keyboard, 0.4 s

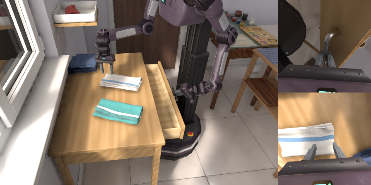R -200 742 1109, 4 100 -8, -97 6 25, 53. L 242 900 1083, -75 54 38, -61 -79 -7, 12. Base. Camera 1577, 0 64 77, 100 0 0

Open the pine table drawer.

L> d34 f1 w3 x12
